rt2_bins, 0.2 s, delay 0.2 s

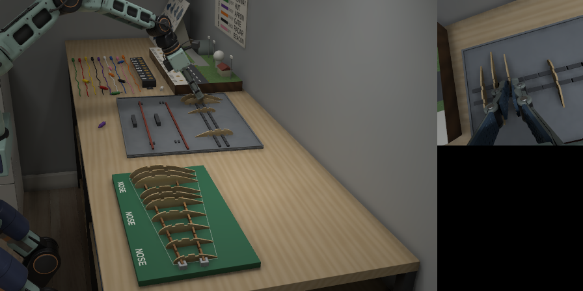R 720 319 900, 50 -2 -87, -5 -100 -1, 8. Base. Camera 250 -1455 1537, 27 87 -42, 96 -28 3

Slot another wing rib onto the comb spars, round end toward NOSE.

0 128 128 127 128 128 128 238 128 128 128
